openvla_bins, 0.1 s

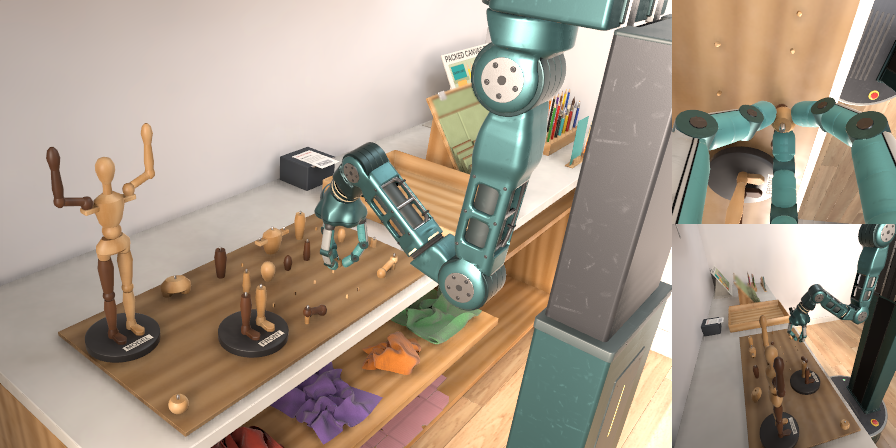R 4 71 1322, -6 88 47, 48 43 -76, 14, tips 0 -16 152, 13 8 151, -13 7 151. Base. Camera 785, 6 -89 -46

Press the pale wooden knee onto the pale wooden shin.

112 127 115 129 119 123 0 128 128 128 128 128 128 128 128 128 128 128 128
